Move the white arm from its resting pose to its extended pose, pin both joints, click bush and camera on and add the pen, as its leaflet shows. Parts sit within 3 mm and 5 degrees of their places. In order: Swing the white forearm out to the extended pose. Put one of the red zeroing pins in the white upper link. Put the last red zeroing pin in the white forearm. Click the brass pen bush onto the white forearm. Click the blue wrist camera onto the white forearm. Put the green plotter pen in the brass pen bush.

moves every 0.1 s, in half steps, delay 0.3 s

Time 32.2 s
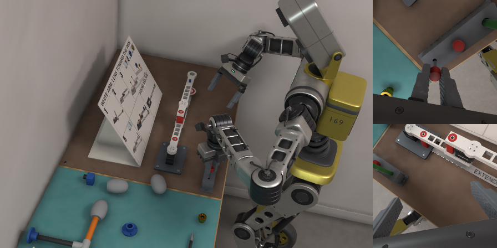C542 R560799615455583467443502582108e604787695 L553821545500600500588500547016e581759478

L489476506
L488474508
L490476508
L490482510
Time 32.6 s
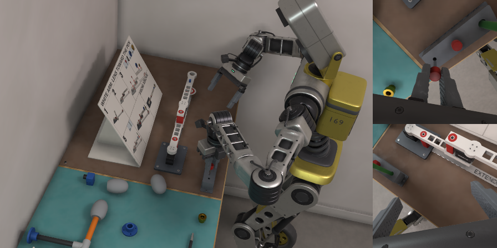C542 R560799615455583467443502582108e604787695 L553818545500600500588500547016e580759478

L482488519
L475498530
L467502539
L462500546
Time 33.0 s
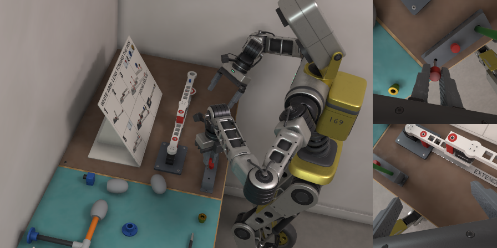C542 R560799615455583467443502582108e604787695 L550812547500600500588500547016e577761480

L461500552
L460502556
L458502558
L455502559e453518561
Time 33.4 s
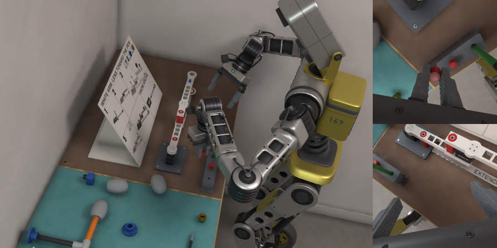C542 R560799615455583467443502582108e604787695 L544812555500600500588500547016e566769488

L455504559e455498559
L458502558e460492556
L460500554e466496553
L463500548e471490548
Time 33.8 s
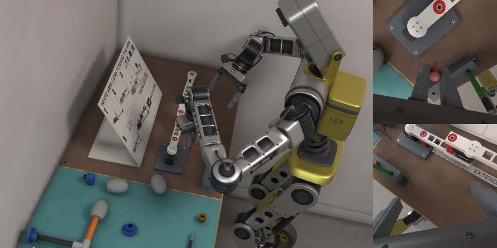C542 R560799615455583467443502582108e604787695 L534812568501600500588500547016e555776501

L469500541e477488541
L474500534
L486502520
hold
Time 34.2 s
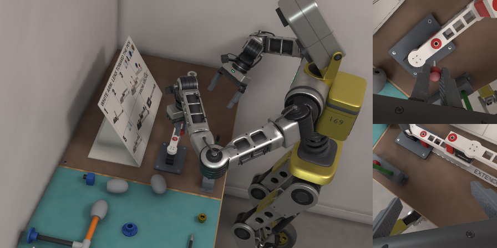C542 R560799615455583467443502582108e604787695 L526813580500600500588500547016e547774513

L500500500
hold
hold
L500502500
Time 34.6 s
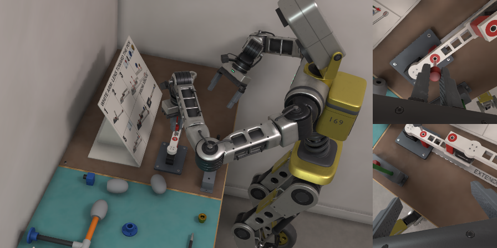C542 R560799615455583467443502582108e604787695 L522813585500600500588500547016e545774518

L500504500
L500506500
L500508500
L502510500
L502510500
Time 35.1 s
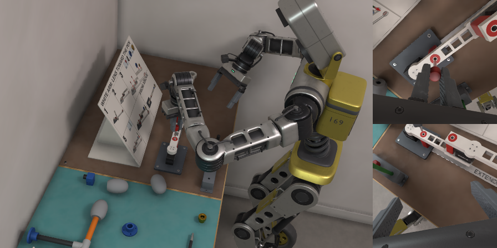C542 R560799615455583467443502582108e604787695 L522814585500600500588500547016e545774518

L502510502
L500510500
L500510500
L500508500
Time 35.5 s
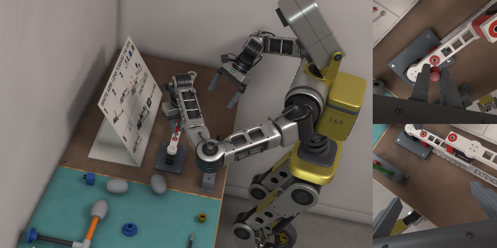C542 R560799615455583467443502582108e604787695 L522816585500600500588500547016e545775518

L500506500
L500506500
hold
hold
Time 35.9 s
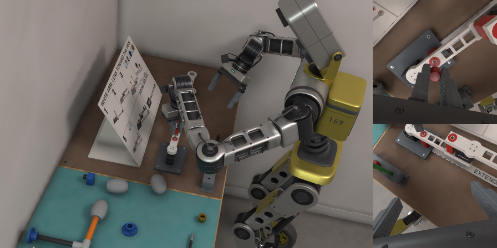C542 R560799615455583467443502582108e604787695 L522817585500600500588500547016e546775518

hold
L500502500
L500504500
L500506500
L500508500
L500508500
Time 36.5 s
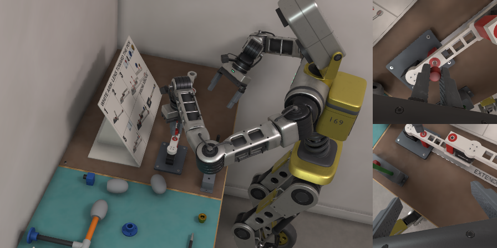C542 R560799615455583467443502582108e604787695 L522818585500600500588500547016e546776518

L500508500
L500508500
L500508500
L500506500
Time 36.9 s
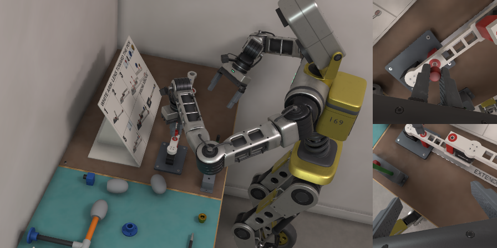C542 R560799615455583467443502582108e604787695 L522820585500600500588500547016e546776517

L500504500
hold
hold
hold
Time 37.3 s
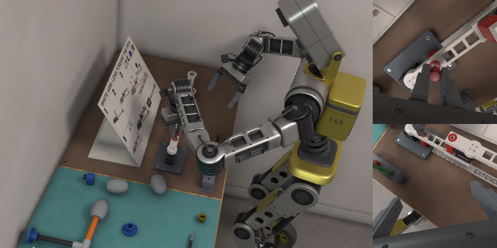C542 R560799615455583467443502582108e604787695 L522821585500600500588500547016e546777517

L500502500
L500504500
L500506498
L498506498
L500506500
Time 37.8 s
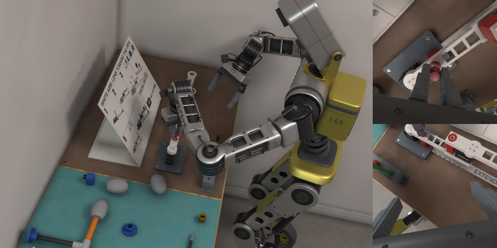C542 R560799615455583467443502582108e604787695 L522822585500600500588500547016e546777517

L500506500
L500506500
L500506500
L500506500
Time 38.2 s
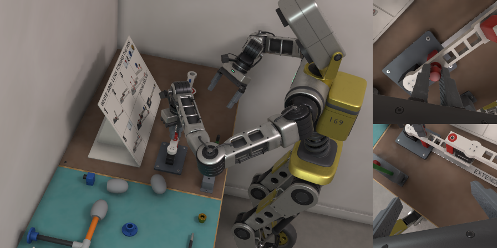C542 R560799615455583467443502582108e604787695 L522823585500600500588500547016e547778517

L500506500
hold
hold
L500502500
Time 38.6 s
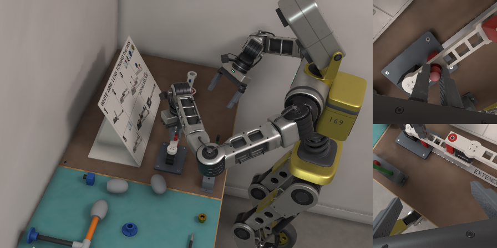C542 R560799615455583467443502582108e604787695 L522825585500600500588500547016e547778517

hold
L500504500
hold
L500506500
L500508500
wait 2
L500504500500500500507
L500502500500500500514
L500502500500500498508
hold
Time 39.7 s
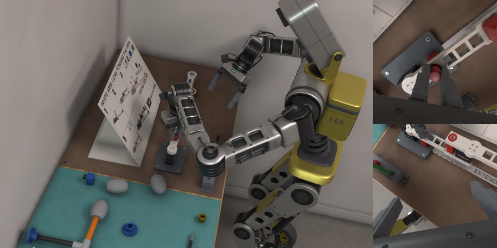C542 R560799615455583467443502582108e604787695 L522825585500600500588500547016e547778517

L500498500500500500500
hold
hold
hold
hold
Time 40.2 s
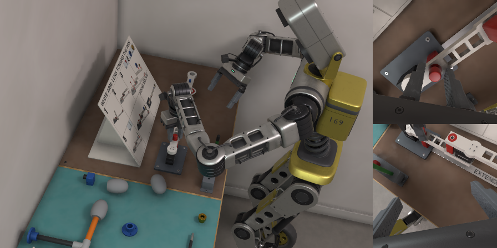C542 R560799615455583467443502582108e604787695 L522825585500600500588500547030e547779517

L500500500500500500510
hold
hold
hold
